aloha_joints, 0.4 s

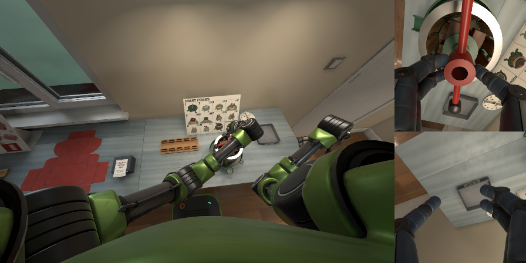R joints 54 12 118 -25 -96 -135, 337 -629 312, 17 -4 -98, 27 96 1, 55, tips 0 -37 145, 12 36 147, -12 36 147. L joints -59 31 79 -39 -96 -114, 436 -245 258, 0 0 -100, 96 27 0, 31, tips 0 25 144, 12 -23 147, -12 -22 146. Torso joints 739. Base. Head -6 59. Camera 102 -11 950, 51 -5 -86, -10 -99 0
[-1.038, 0.541, 1.382, -0.678, -1.679, -1.989, 0.24, 0.000, 0.025, 0.144, 0.012, -0.023, 0.147, -0.012, -0.022, 0.146, 0.948, 0.211, 2.058, -0.430, -1.668, -2.351, 0.44, 0.000, -0.037, 0.145, 0.012, 0.036, 0.147, -0.012, 0.036, 0.147, 0.739, 0.000, 0.000, 0.000, -0.101, 1.029]

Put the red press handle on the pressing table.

[-0.950, 0.352, 1.689, -0.663, -1.727, -2.124, 0.13, 0.000, 0.000, 0.134, 0.012, -0.003, 0.140, -0.012, -0.004, 0.140, 0.947, 0.210, 2.058, -0.430, -1.668, -2.351, 0.44, 0.000, -0.036, 0.146, 0.012, 0.036, 0.147, -0.012, 0.036, 0.147, 0.740, 0.000, 0.000, 0.000, -0.101, 1.029]
